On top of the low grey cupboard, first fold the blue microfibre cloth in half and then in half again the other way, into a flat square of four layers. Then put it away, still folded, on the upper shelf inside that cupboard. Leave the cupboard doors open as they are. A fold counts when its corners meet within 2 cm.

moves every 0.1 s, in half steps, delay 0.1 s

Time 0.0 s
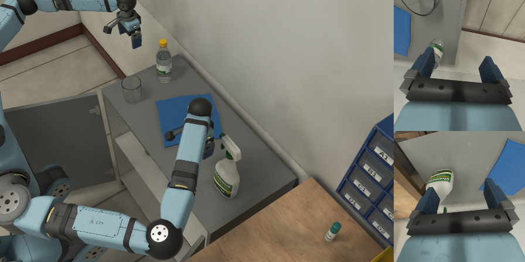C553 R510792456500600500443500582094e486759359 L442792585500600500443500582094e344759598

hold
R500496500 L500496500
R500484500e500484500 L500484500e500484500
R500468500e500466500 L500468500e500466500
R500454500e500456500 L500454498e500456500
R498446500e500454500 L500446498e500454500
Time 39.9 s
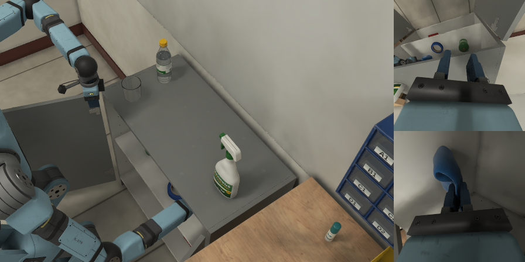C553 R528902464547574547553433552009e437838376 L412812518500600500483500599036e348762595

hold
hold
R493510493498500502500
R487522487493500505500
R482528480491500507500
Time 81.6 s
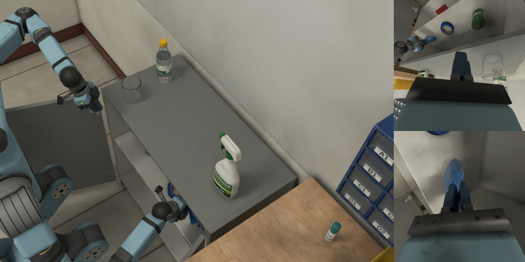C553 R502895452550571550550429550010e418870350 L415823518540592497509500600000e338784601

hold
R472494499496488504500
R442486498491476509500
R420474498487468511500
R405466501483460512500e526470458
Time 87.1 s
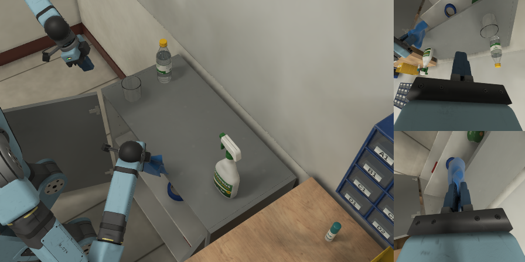C553 R459810457504588547507453588010e439802343 L415768518540591497509500600000e337729601

R493474552500486500500e522514561
R494488578500480500500
R498488596502474500500
R507486605502468500500
R517486606502464498500e539494610
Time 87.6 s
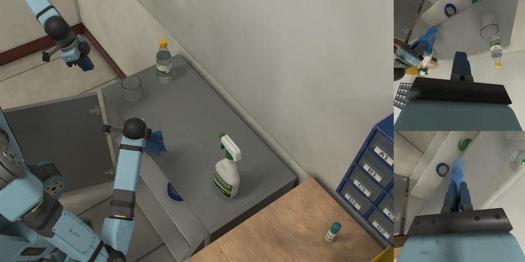C553 R459805479494588547490452587010e448804366 L415768518540591497509500600000e338729601

R526488603502464498500e536488606
R530492600502466500500e534480602
R536500598502468500500e528476597
R539506594502470500500e523474593
R539512590502474500500e517472588
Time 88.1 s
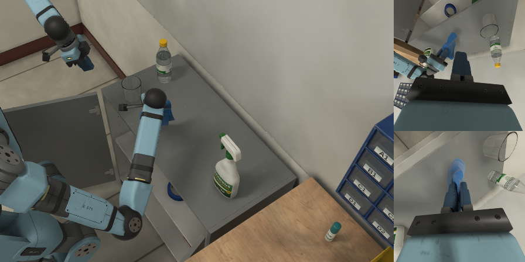C553 R468805506479587544464451579010e456799394 L415768518540591497509500600000e338729601

R538520586502476498500e514472584
R536528578502478498500e508472575
R532536564502482500500e502478562
R523548526502488500500e495494526
R513556489e491514487
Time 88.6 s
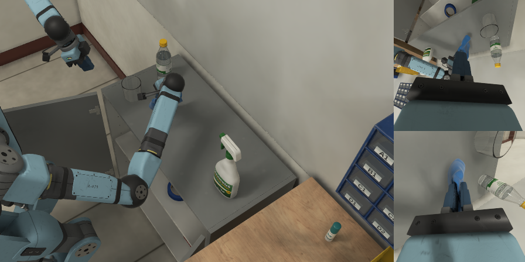C553 R476811524471587540451450572009e458792412 L415768518540591497509500600000e338729601

R508554465e489522465
R506544456
R507538454
R507536454
R509536455
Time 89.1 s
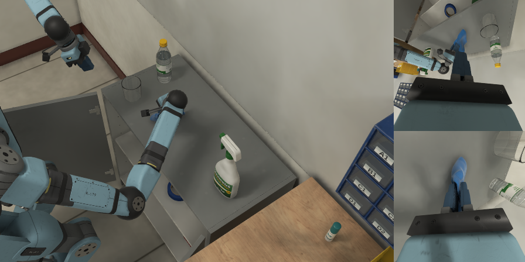C553 R478824515471587541450450571009e456797404 L415768518540591497509500600000e337729601

R511536455
R510536457
R508536459
R508534461e487514465
R510532463
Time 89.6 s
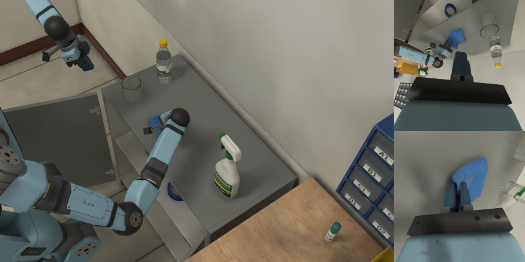C553 R480834503471587541450450571009e455800393 L415768518540591497509500600000e337729601

R507526473
R504518482
R501510490
R500504496
hold
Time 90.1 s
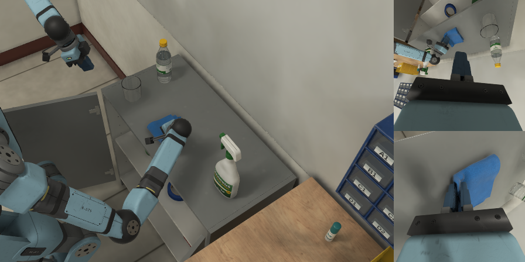C553 R481839497471587541450450571009e453802387 L415768518540591497509500600000e337729601

hold
R500500500500500500521
hold
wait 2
R502498498500500498504
R507484491
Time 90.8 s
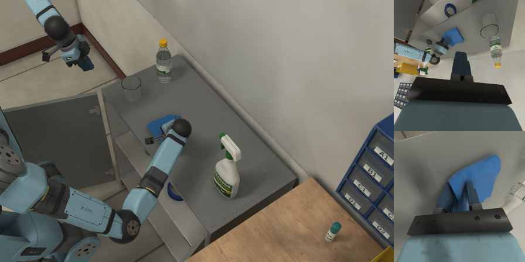C553 R481839497471587541451450571030e453802387 L415768518540591497509500600000e337729601

R512468485500502500500
R515448487496510500500
R515436493490522497500
R514442505482544494500e509492509
R515458516475564491500e501498528
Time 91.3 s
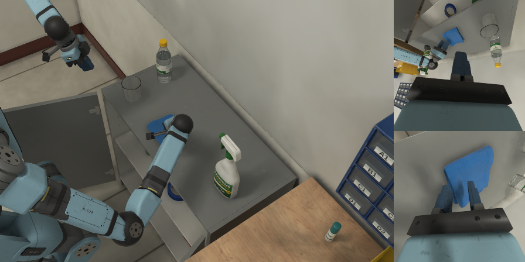C553 R485827494478589540459455579034e457799385 L415768518540591497509500600000e337729601

R516472524471574491500e502498544
R515484528471574493500e500494560
R514496536470572499500e498492580
R515502546467574507500e511472592
R516506556469574511500e529446595
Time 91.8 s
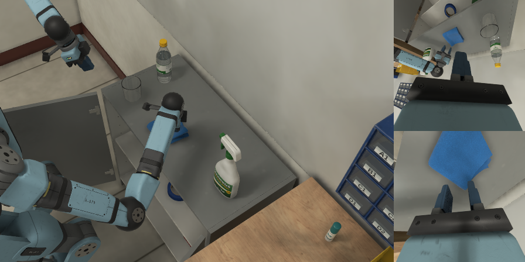C553 R489822502503598518521482596034e458795403 L415768518540591497509500600000e338729601

R518508562473572511500e529434595
R519518566483570508500e509448593
R517530566492564503500
R513536554498548500500
R510534539502530500500
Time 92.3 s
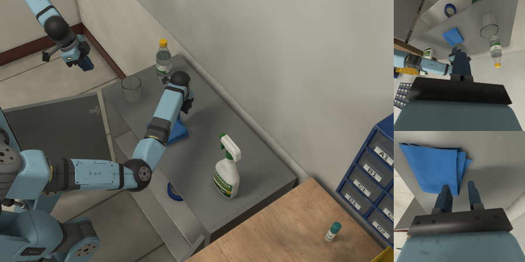C553 R494827519500600499576501565034e459784428 L415768518540591497509500600000e338729601

R506522519502514500500
R502508504502504498500
hold
hold
R509518509495508508493
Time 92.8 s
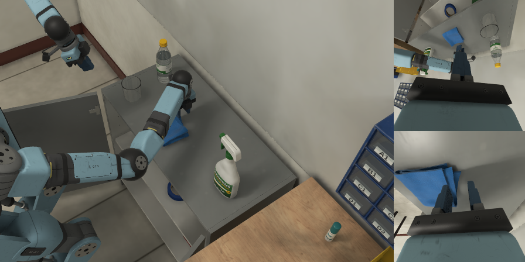C553 R495831523500600500582500557034e457783430 L415768518540591497509500600000e337729601

R514534518490516515500
R511538515493514511500
R503538506
R500532500
R498526500
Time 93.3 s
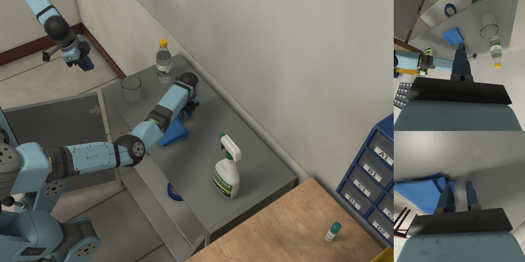C553 R497839526492600495586509550027e454778440 L415768518540591497509500600000e338729601

R494516497
R488506495
R487502491
R489502491
R493502493
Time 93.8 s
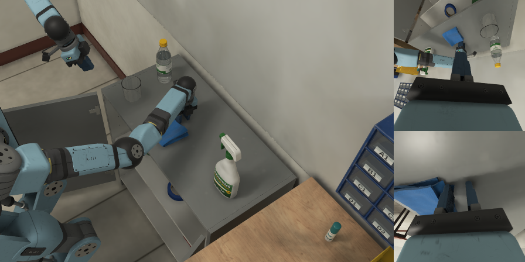C553 R495842524493600496586509550027e454781438 L415768518540591497509500600000e337729601

R496502498
hold
hold
R502488502500500500497
R500474500500500502500
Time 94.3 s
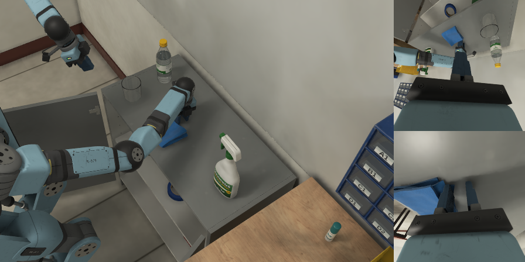C553 R494842524492600495586509550027e454782437 L415768518540591497509500600000e337729601

R488478495495500508500
R479494490490500515500
R484510494
R494520497e489506507
R498522498e489508507
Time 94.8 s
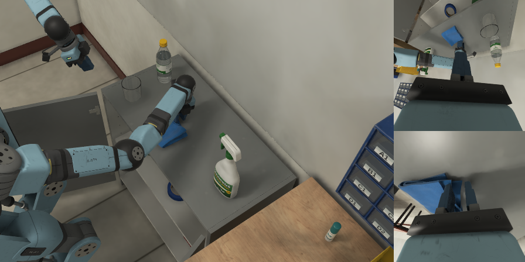C553 R491841522485599491585517549024e453781438 L415768518540591497509500600000e337729601

R500518500
R500514500500500500500
R500512500500500500492
R498512498
R494512495500500500485
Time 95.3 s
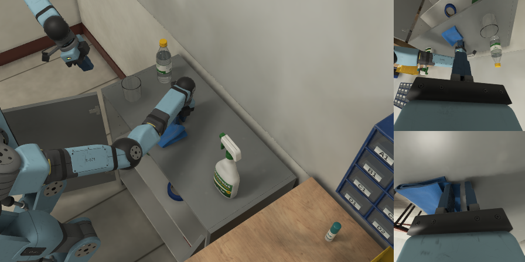C553 R491842522485598491585518550019e453781439 L414768518540591497509500600000e337729601

R495508493
R493508493500500500495
R492508495
R492510495
R494508495
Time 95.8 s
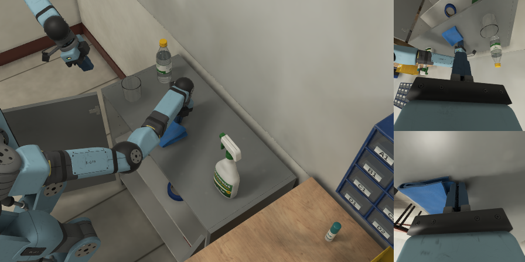C553 R490842522485598492585517550004e453783437 L414768518540591497509500600000e337729601

R496506496
R498504498500500500490
R498500498
R500490496
R503480494
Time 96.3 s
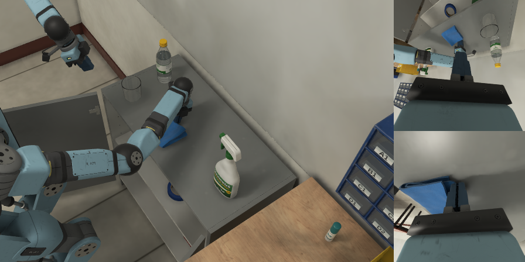C553 R489841521485599492585517550003e453784436 L415768518540591497509500600000e337729601

R504476496
R502478496
R500486498
hold
hold
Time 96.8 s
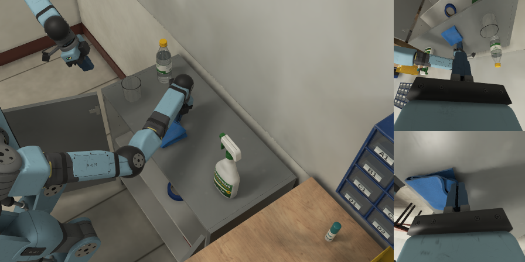C553 R490836520485598492585517550003e455784433 L415768518540591497509500600000e337729601

hold
R501486494507500495500
R500472484517500490500
R499464474523500490500
R497460468525500494500e506536424 L504502500500502500526
R498460464524498500500e503534430 L521520510502510504500
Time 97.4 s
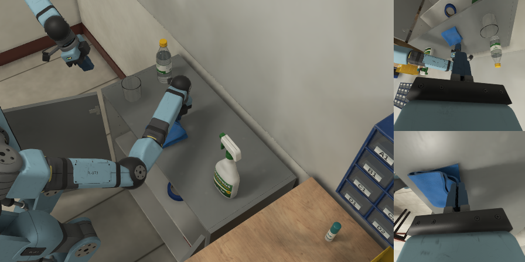C553 R489831517491600502586507551003e457788423 L415768518540591497509500600000e337729601

R498466462523496508500 L540544518505520509500
R500470458523496512500 L562564524509530513500
R503476454523496514500 L578574526510538517500
R503484450522496516500 L584578525510538517500
R501492448524496517500 L584580521509538515500e564520466
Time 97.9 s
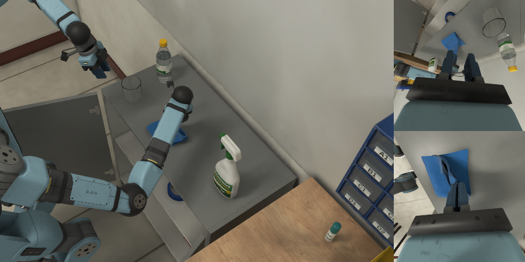C553 R489822506484596524584501554003e457796404 L428780523530595494531496595026e344733598

R501502448525496515500 L585580517509536515500e568520461
R501508450521496514500 L587580513509534513500e575524451
R500512458517496512500 L590580507509532513500e578528444
R501512470513498507500 L590576501509530513500e581530434
R500508484508498505500 L591574495507528511500e584530424
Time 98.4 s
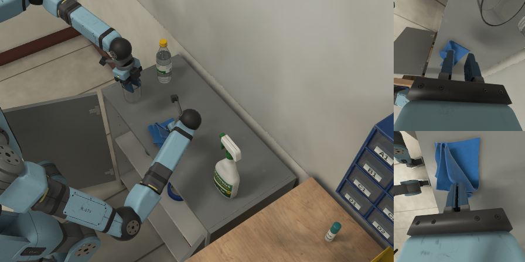C553 R489822492470585543582500557003e453802386 L454805527512599494563497577026e368742582

L594572489507526509500
L594570481507524509500
L589568477507522509500
L570552479505518507500
L550534485504512502500
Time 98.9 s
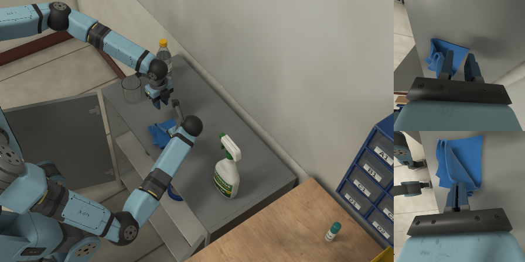C553 R489823490468584544582500558003e453803386 L478824523501600498580500560026e389751555

R500500500 L527516493
hold
hold
L500498498
hold
